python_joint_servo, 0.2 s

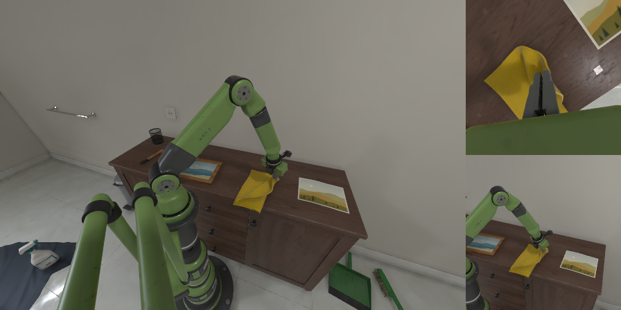R joints -1 43 108 23 13 -44, 479 26 61, 33 9 -94, 28 -96 1, 2. Camera 38 -400 604, 35 74 -57, 90 -43 0
arm.servo_j([-0.012, 0.746, 1.880, 0.406, 0.228, -0.773])
arm.gripper.move(0.002)

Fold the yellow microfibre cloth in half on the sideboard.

arm.servo_j([-0.100, 0.676, 1.917, 0.261, 0.258, -0.584])
arm.gripper.move(0.000)
